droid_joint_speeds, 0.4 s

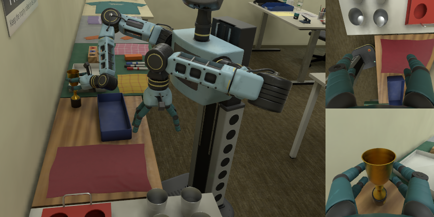R joints 113 41 -147 119 -142 107 56, 481 -393 139, 46 -85 -26, -88 -48 0, 55, tips 19 -35 131, 19 36 132, -19 36 132, -19 -36 132. L joints 136 67 -115 119 -67 97 29, 387 265 258, 0 0 -100, 93 -36 0, 112, tips 19 66 131, 19 -66 131, -19 -66 131, -19 66 131. Torso joints 638. Base. Camera 767 941 767, -44 -74 -50, -88 48 6

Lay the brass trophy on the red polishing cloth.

[-0.07, 0.15, 0.03, -0.14, -0.18, -0.12, -0.15, 0.65, 0.000, -0.011, 0.000, 0.000, -0.038, 0.000, 0.000, -0.038, 0.000, 0.000, 0.038, 0.000, 0.00, 0.00, 0.00, 0.00, 0.00, 0.00, 0.00, 0.00, 0.000, 0.000, 0.000, 0.000, 0.000, 0.000, 0.000, 0.000, 0.000, 0.000, 0.000, 0.000, 0.001, 0.000, 0.000, 0.000]
